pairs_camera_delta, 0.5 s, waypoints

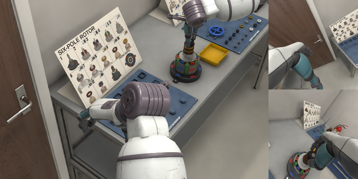R 255 -227 1687, 1 70 71, 32 -68 66, 37, tips 24 29 153, 34 86 155, 9 86 155. L -65 124 1005, 0 70 72, 86 37 -36, 119, tips 21 14 152, 30 -130 154, 6 -130 154. Camera 1242, 0 -70 -72

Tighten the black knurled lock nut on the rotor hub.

R: position x=+2 y=-1 z=-1 rotation rx=+0.2 ry=-42.1 rz=-42.7 grip=+11 thumb thumb_x=-2 thumb_y=-5 thumb_z=+1 index index_x=+0 index_y=+7 index_z=+0 middle middle_x=+0 middle_y=+5 middle_z=+0 | L: position x=+1 y=-1 z=-1 rotation rx=+0.0 ry=-0.1 rz=+0.1 middle middle_x=+0 middle_y=+0 middle_z=+0
